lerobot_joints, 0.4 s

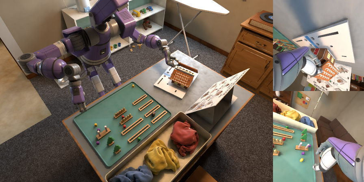R joints 138 86 -104 127 -119 79 -112, 458 -367 1002, 0 0 -100, 90 -43 0, 34, tips 15 22 125, 24 71 126, 6 71 125, -10 40 66. L joints 5 37 30 122 63 -43 -146, 485 417 934, 95 29 5, -24 68 69, 1, tips 16 -38 124, 22 -55 126, 6 -53 125, -10 -43 56. Torso joints 401. Base. Camera 1111 -478 1816, -52 40 -76, 61 79 -1
{"right_j1.pos": 138.4, "right_j2.pos": 86.0, "right_j3.pos": -103.7, "right_j4.pos": 126.7, "right_j5.pos": -119.2, "right_j6.pos": 79.1, "right_j7.pos": -111.9, "right_grip.pos": 35, "right_thumb_x.pos": 15.2, "right_thumb_y.pos": 22.2, "right_thumb_z.pos": 124.9, "right_index_x.pos": 23.7, "right_index_y.pos": 70.6, "right_index_z.pos": 125.9, "right_middle_x.pos": 6.1, "right_middle_y.pos": 70.9, "right_middle_z.pos": 125.5, "right_ring_x.pos": -9.8, "right_ring_y.pos": 40.3, "right_ring_z.pos": 66.2, "left_j1.pos": 4.8, "left_j2.pos": 37.1, "left_j3.pos": 30.3, "left_j4.pos": 121.8, "left_j5.pos": 62.8, "left_j6.pos": -43.1, "left_j7.pos": -146.1, "left_grip.pos": 1, "left_thumb_x.pos": 16.3, "left_thumb_y.pos": -38.2, "left_thumb_z.pos": 124.5, "left_index_x.pos": 21.9, "left_index_y.pos": -54.8, "left_index_z.pos": 126.0, "left_middle_x.pos": 5.8, "left_middle_y.pos": -53.1, "left_middle_z.pos": 124.6, "left_ring_x.pos": -10.0, "left_ring_y.pos": -43.0, "left_ring_z.pos": 55.9, "t1.pos": 401.5, "forward.pos": 0.0, "left.pos": 0.0, "turn_left.pos": 0.0}

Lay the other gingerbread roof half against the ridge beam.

{"right_j1.pos": 138.4, "right_j2.pos": 86.0, "right_j3.pos": -103.7, "right_j4.pos": 126.7, "right_j5.pos": -119.2, "right_j6.pos": 79.1, "right_j7.pos": -111.9, "right_grip.pos": 35, "right_thumb_x.pos": 15.3, "right_thumb_y.pos": 22.2, "right_thumb_z.pos": 124.9, "right_index_x.pos": 23.7, "right_index_y.pos": 70.7, "right_index_z.pos": 125.9, "right_middle_x.pos": 6.0, "right_middle_y.pos": 70.8, "right_middle_z.pos": 125.5, "right_ring_x.pos": -9.8, "right_ring_y.pos": 40.3, "right_ring_z.pos": 65.5, "left_j1.pos": 5.0, "left_j2.pos": 35.3, "left_j3.pos": 28.7, "left_j4.pos": 120.5, "left_j5.pos": 65.4, "left_j6.pos": -39.4, "left_j7.pos": -149.8, "left_grip.pos": 0, "left_thumb_x.pos": 20.3, "left_thumb_y.pos": -69.5, "left_thumb_z.pos": 109.4, "left_index_x.pos": 20.9, "left_index_y.pos": -41.7, "left_index_z.pos": 120.2, "left_middle_x.pos": 4.7, "left_middle_y.pos": -39.9, "left_middle_z.pos": 117.1, "left_ring_x.pos": -10.0, "left_ring_y.pos": -43.0, "left_ring_z.pos": 55.9, "t1.pos": 401.5, "forward.pos": 0.0, "left.pos": 0.1, "turn_left.pos": 0.0}
